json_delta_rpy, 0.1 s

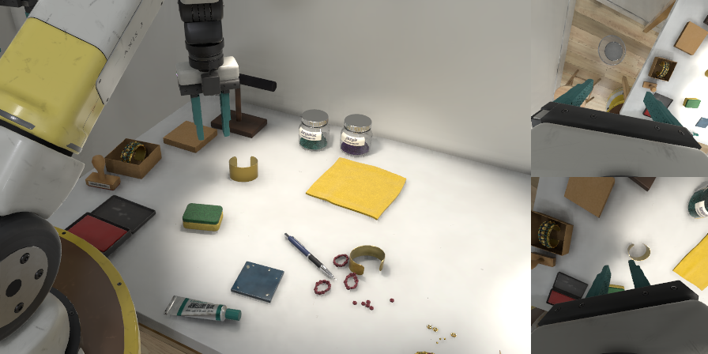R 658 -17 883, 2 -1 -100, 68 -73 2, 40. L 540 351 1023, 0 0 -100, 17 -99 0, 110. Camera -65 -533 1402, 71 39 -58, 48 -88 0

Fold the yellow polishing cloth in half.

{"right": {"position": {"x": 3.7, "y": -16.9, "z": -1.2}, "rotation": {"roll": -0.4, "pitch": -0.2, "yaw": 3.0}}}
